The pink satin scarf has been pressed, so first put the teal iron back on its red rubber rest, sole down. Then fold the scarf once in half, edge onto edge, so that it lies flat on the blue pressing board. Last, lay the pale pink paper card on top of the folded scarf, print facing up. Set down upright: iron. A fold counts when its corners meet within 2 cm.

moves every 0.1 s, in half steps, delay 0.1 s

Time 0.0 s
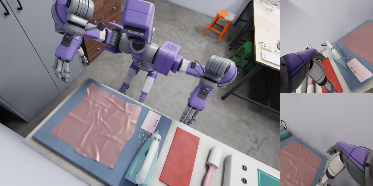C554 R456608350500600500456500410096t515488623i521606624m504606625r487607622e427604419 L576632327500600500544500590096t515512623i521394624m504394625r487393622e635632380

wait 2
L504498497
L509494496498502502500
L515488493497504505500
L520484490495506507500
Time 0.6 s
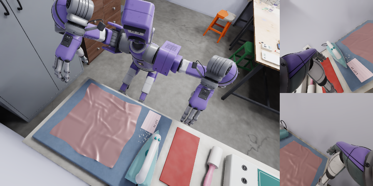C554 R456608350500600500456500410096t515488623i521606624m504606625r487607622e427604419 L577632326499600499545501589096t515512623i521394624m504394625r487393622e635632380

L526482486493508508500
L530482486491510508500
L533480483489512508500
L535478480488514511500
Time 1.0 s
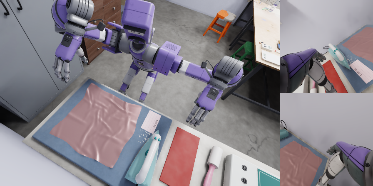C554 R456608350500600500456500410096t515488623i521606624m504606625r487607622e427604419 L582628323493600495550508586096t515512623i521394624m504394625r487393622e635636380

Re500500500 L536476478486516511500e496526489
L536476476484518512500e492528479
L533474473482522510500e486528474
L528476470482524510500e484522473
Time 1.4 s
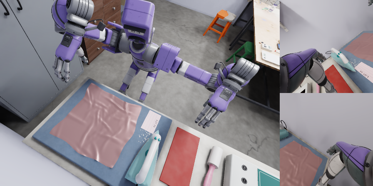C554 R456608350500600500456500410096t515488623i521606624m504606625r487607622e427604419 L590622317483597485560523576096t515512623i521394624m504394625r487393622e633643376

L521476471479524508500e479516468
L516470470475526509500e477512466
L508470468473530506500e471504461
L486488460478536501500e464502456
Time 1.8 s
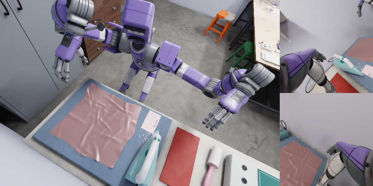C554 R456608350500600500456500410096t515488623i521606624m504606625r487607622e427604419 L593617311473592473572538559096t515512623i521394624m504394625r487393622e628646369

L448516447482546492500e452498445
L416540440486556482500e438500439
L399544448485558479500e434488438
L393540459485558479500e431484443
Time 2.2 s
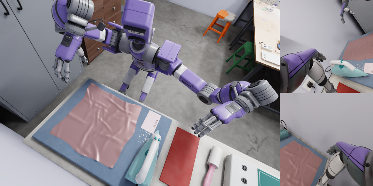C554 R456608350500600500456500410096t515488623i521606624m504606625r487607622e427604419 L581621301471592473589536529096t515512623i521394624m504394625r487393622e620645361

L395530469483554479500e437476454
L403524477483552479500e439472462
L415516483484546481500e442468467
L422508490484540483500e448468474
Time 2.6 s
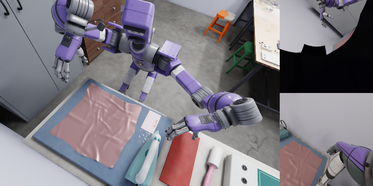C554 R456608350500600500456500410096t515488623i521606624m504606625r487607622e427604419 L561627295475593474597522489096t515512623i521394624m504394625r487393622e607641350

L433506494484534483500e455470481
L448502497487530486500e465472489
L461500498490524490500
L471498498492516493500
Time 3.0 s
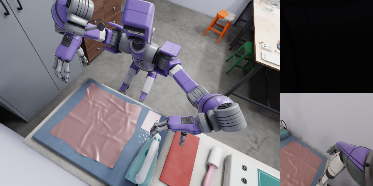C554 R456608350500600500456500410096t515488623i521606624m504606625r487607622e427604419 L548628293479593470593509464096t515512623i521394624m504394625r487393622e597634346

L480498500495510495500
L492500500
hold
hold
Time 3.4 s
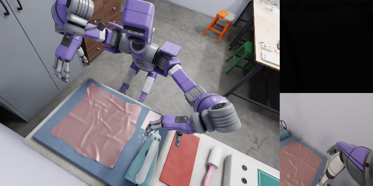C554 R456608350500600500456500410096t515488623i521606624m504606625r487607622e427604419 L545628293480593469591505458096t515512623i521394624m504394625r487393622e593632345

L500504500m500501500r500501500
L497520495t500494501i500506501m500506500r500506500
L494538489t500489501i500511501m500512500r500512500
L490552484t500488501i500512501m500512500r500512500
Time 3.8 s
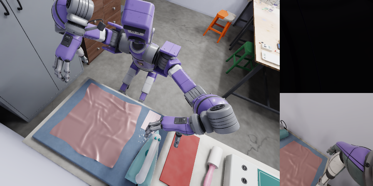C554 R456608350500600500456500410096t515488623i521606624m504606625r487607622e427604419 L544632292480593468591505458090t515506624i521401626m504400625r488400622e593635345

L488562480498500500500t500487500i500512500m500512500r500512500e510532500
L488566480t500488500i500511500m500512500r500512500e513530501
L488564482t500488500i500511500m500512500r500512500
L488564480t500495500i500501500m500501500r500505500
